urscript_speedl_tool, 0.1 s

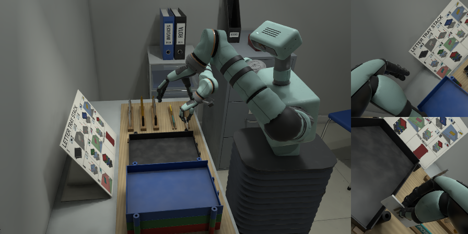R 74 787 1235, 0 100 0, -99 0 -13, 0, tips 13 36 105, 18 45 105, 5 46 106. L 13 441 823, 0 100 0, 100 0 6, 81, tips 13 10 103, 18 -89 104, 3 -90 105. Base. Camera 888, 1 53 85, 100 -3 0

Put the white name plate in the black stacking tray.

speedl(in_tool([0.176, -0.022, 0.010, 0.00, 0.00, 0.00]), a=5) # right
rq_move(253) # right
set_thumb([0.011, -0.002, 0.008]) # right
set_index([0.005, 0.004, 0.012]) # right
set_middle([0.005, -0.011, -0.010]) # right
speedl(in_tool([0.000, 0.000, 0.000, 0.00, 0.00, 0.00]), a=5) # left
rq_move(0) # left
set_thumb([0.000, 0.000, 0.000]) # left
set_index([0.000, 0.000, 0.000]) # left
set_middle([0.000, 0.000, 0.000]) # left
set_base([0.000, 0.000, 0.00])
